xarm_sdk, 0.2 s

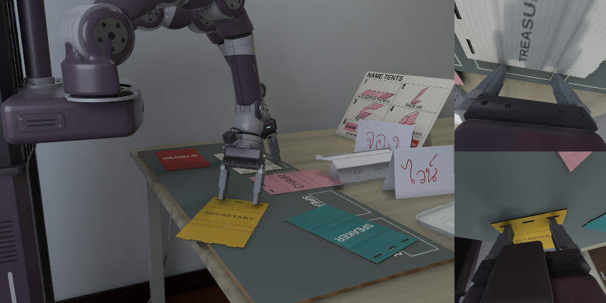R 363 -119 28, -25 -32 -91, 78 -63 1, 76. L 594 211 27, 26 1 -97, -6 100 0, 94. Base. Camera 29 -977 400, 32 91 -27, 94 -33 0
right.set_servo_cartesian([363.5, -118.8, 28.1, 179.5, 24.2, 50.7])
right.set_gripper_position(686)
left.set_servo_cartesian([593.7, 210.8, 26.9, -179.7, 15.2, -176.5])
left.set_gripper_position(850)
base.move(0.0, 0.0, 0.0)

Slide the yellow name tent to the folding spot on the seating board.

right.set_servo_cartesian([369.6, -121.3, 25.3, 180.2, 24.1, 45.1])
right.set_gripper_position(687)
left.set_servo_cartesian([577.1, 209.6, 24.3, -179.8, 14.8, -176.5])
